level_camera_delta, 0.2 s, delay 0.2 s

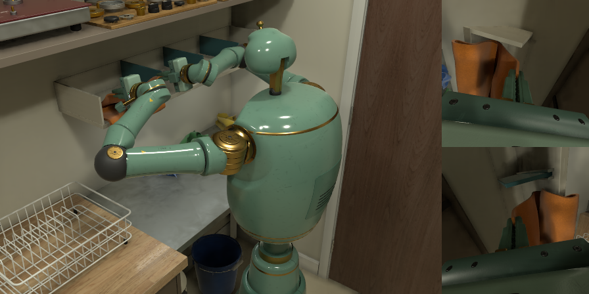R -220 531 1515, -80 24 55, 20 97 -14, 3. L -346 532 1355, -71 24 66, -18 -97 16, 3. Base. Camera 1919, 0 48 88, 100 1 0

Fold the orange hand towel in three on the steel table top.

R511460493500501500498 L509459491500498501498 B500500500
